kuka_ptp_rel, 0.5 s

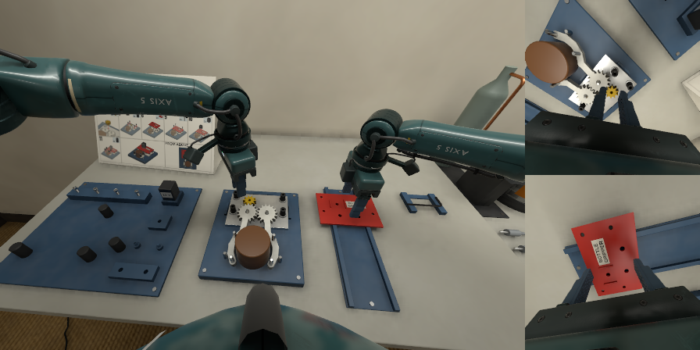R joints 88 49 -94 101 -92 85 -34, 467 -229 871, 0 0 -100, -100 8 0, 73. L joints 107 22 -108 95 -75 77 4, 457 56 930, 0 0 -100, 90 43 0, 22. Torso joints 344. Base. Head 0 42. Camera 113 0 1279, 74 0 -67, 0 -100 0

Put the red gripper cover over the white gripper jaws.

R: PTP_REL {A1 -0.15, A2 -0.10, A3 -0.05, A4 -0.08, A5 -0.05, A6 -0.08, A7 0.10}
R: GRIP(109.8)
L: PTP_REL {A1 3.19, A2 17.95, A3 -3.56, A4 1.51, A5 -0.59, A6 3.22, A7 9.26}
